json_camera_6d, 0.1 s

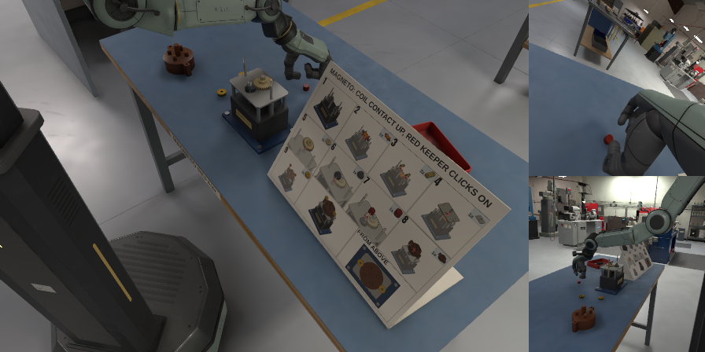R 120 -271 1131, 1 64 77, 100 -7 4, 21, tips 22 29 129, 23 84 131, 8 53 89, -13 48 80. Base. Camera 738, -2 -64 -77
{"arm": {"position": [0.120, -0.271, 1.131], "rotation": [-0.084, -0.768, 0.634, 0.996, -0.074, 0.042], "gripper": 0.021, "thumb": [0.022, 0.029, 0.129], "index": [0.023, 0.084, 0.131], "middle": [0.008, 0.053, 0.089], "ring": [-0.013, 0.048, 0.080]}, "base": [0.000, 0.000, 0.000]}

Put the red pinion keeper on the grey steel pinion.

{"arm": {"position": [0.121, -0.264, 1.138], "rotation": [-0.083, -0.769, 0.634, 0.996, -0.074, 0.042], "gripper": 0.020, "thumb": [0.022, 0.030, 0.129], "index": [0.023, 0.084, 0.131], "middle": [0.008, 0.053, 0.089], "ring": [-0.013, 0.049, 0.080]}, "base": [0.000, 0.000, 0.000]}
